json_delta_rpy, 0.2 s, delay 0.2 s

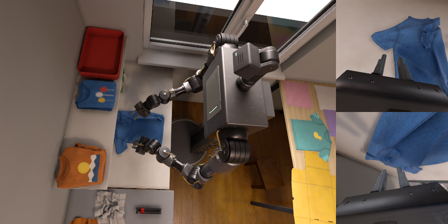R 514 -41 104, 62 32 -72, -71 61 -34, 28. L 487 158 92, 56 -17 -81, -29 -96 0, 32. Base. Camera 443 387 1434, -12 -34 -93, -99 -4 14

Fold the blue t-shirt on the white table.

{"left": {"position": {"x": 33.8, "y": 11.3, "z": -10.5}, "rotation": {"roll": 0.1, "pitch": 0.8, "yaw": 3.5}}}
